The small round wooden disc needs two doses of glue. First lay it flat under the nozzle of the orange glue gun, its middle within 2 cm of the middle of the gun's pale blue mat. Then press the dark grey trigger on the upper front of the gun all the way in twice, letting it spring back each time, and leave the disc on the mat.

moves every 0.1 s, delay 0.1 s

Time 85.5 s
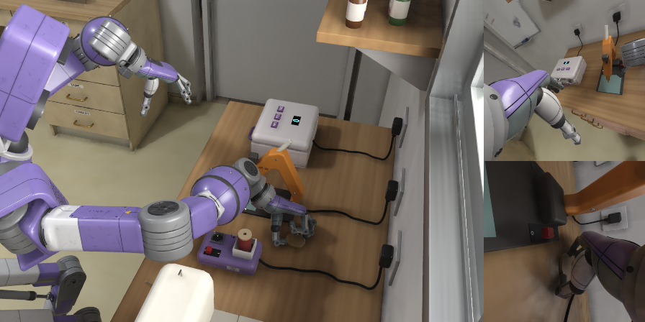C541 R528735441520579442595499532026t515519606i516577607m506544566r490541558e460674399 L447675501500600500413500451096t515512623i521394624m504394625r487393622e392662546

R499502499m500500497
R499499499m500501498r500501499
R499494499
R498490499500499500500i500496500e499499495
R497488500t500504499
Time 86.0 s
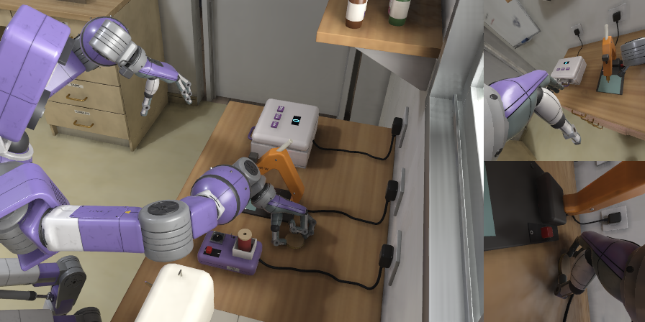C541 R528734441520579442595500532027t516519607i517576607m506545564r490542557e460673398 L448675501500600500413500451096t515512623i521394624m504394625r487393622e392662546

R497489501
R498493501
R499497501
hold
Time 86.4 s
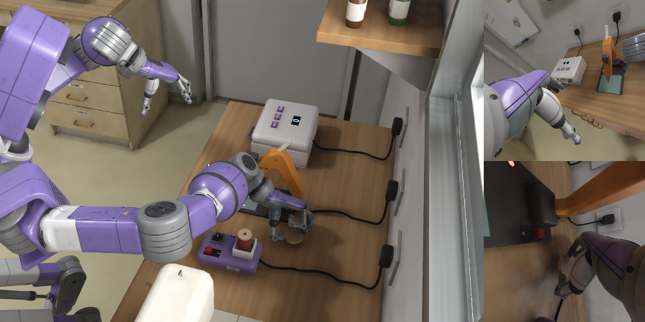C541 R527730441521579442594500533027t516519606i516576607m506545564r490542557e460672397 L447675501500600500413500451096t515512623i521394624m504394625r487393622e392662546

R500500500
R499500500
R495498501500502500500
R491496501500503500500
R486494502500504500500
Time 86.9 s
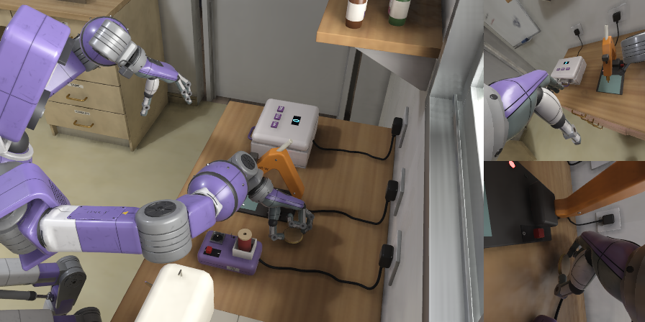C541 R526730441520579442595500531027t516519606i516576607m506545564r490542557e459671397 L448675501500600500413500451096t515512623i521394624m504394625r487393622e392662546

R482492503500504500500
R477492505500504500500
R473493507
R469494509e499496499
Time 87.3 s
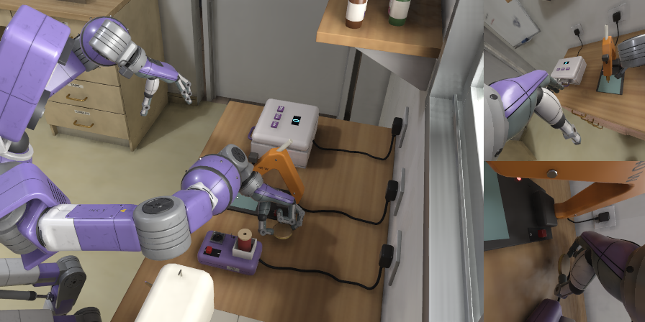C541 R517727443517579441596499526027t516519606i516576607m506545564r490542557e459668397 L447675501500600500413500451096t515512623i521394624m504394625r487393622e392662546

R465495510499499501500e499497499
R463498512499496501500e499497499
R462501513499492500500e499497499
R462503516500489500500e499496500
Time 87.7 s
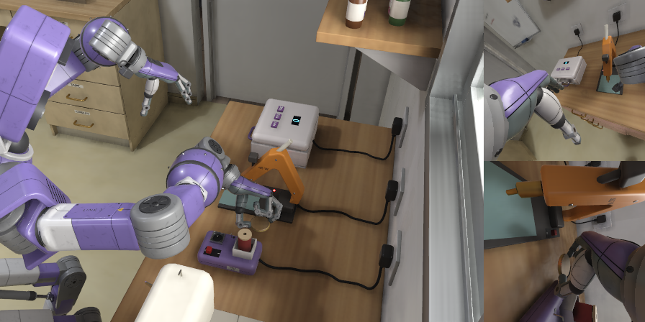C541 R502725447519579441595500530027t516519606i516576607m506545564r490542557e458667396 L448675501500600500413500451096t515512623i521394624m504394625r487393622e392662546

R464506518500488501500e501499503
R466507519500487501500
R469506520500486501500
R473507519500486501500t499503500i501495499
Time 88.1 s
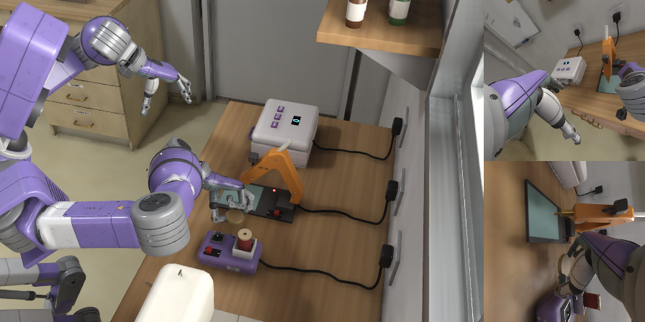C541 R488727455530579446588499547027t516519606i516576607m506545564r490542557e459666398 L447675501500600500413500451096t515512623i521394624m504394625r487393622e391661546

R478505521500487500500e502501509
R484504522500487500500e502502510
R490504523500487501500e502502509
R497501524500487500500
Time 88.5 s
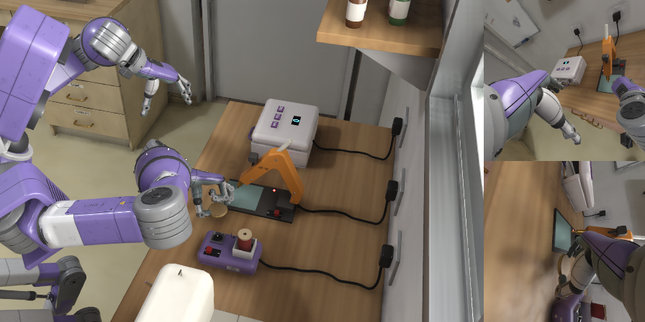C541 R480729465540579453576500565027t515518607i517575607m506545564r490542557e459666402 L448675501500600500413500451096t515512623i521394624m504394625r487393622e392661546

R501503524500487500500
R508503524500488500500
R512502524501488500500
R514501521501489500500e501504503
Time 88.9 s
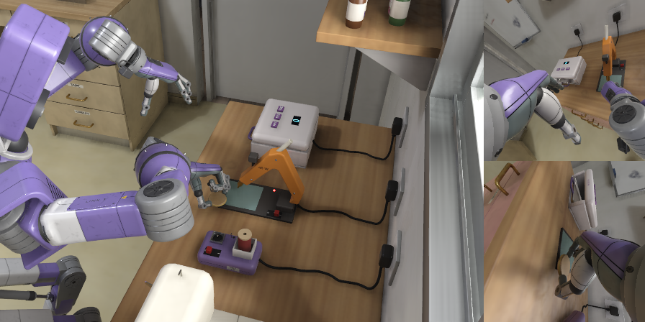C541 R482730474547578460565500576027t515518607i517575607m506545564r490542557e460666406 L448675501500600500413500451096t515512623i521394624m504394625r487393622e391661546

R513500519500490500500e501503502
R512501516500492500500e501504504
R509503512500494500500
R507505507501496500500
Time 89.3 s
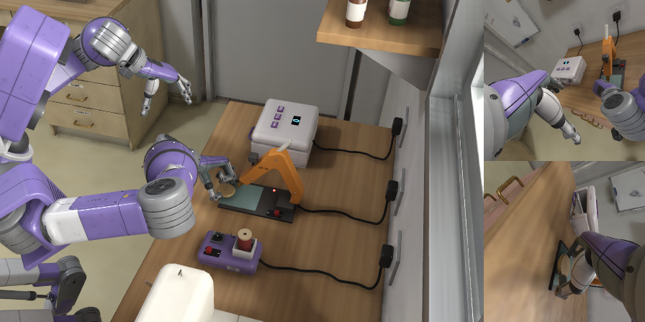C541 R487731482552578466554500584027t515518607i517575607m506545564r490542557e460667408 L448675501500600500413500451096t515512623i521394624m504394625r487393622e392662546

R505507502
R503505500
hold
R500500500
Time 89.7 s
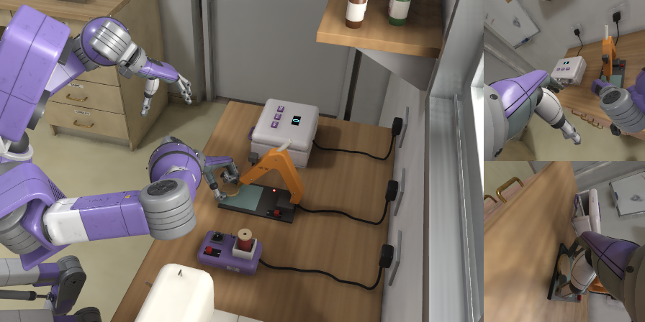C541 R489733483553579468552500585027t515518607i517575607m506545564r490542557e460669408 L448675501500600500413500451096t515512623i521394624m504394625r487393622e392662546

hold
Ri500497499
Rt500501500i500499500
Rt500499500i500501500
Rt499498500i500501500
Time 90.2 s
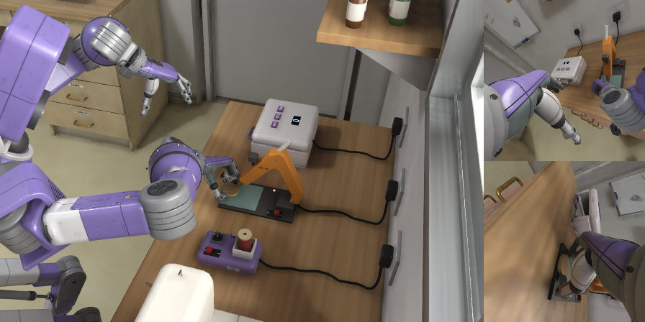C541 R489733483553579468552500585027t515518607i516576608m506545564r490542557e460669408 L447675501500600500413500451096t515512623i521394624m504394625r487393622e392662546

Ri500502500
Rt500497501i500502501
Rt500497502i500502502
Rt500498502
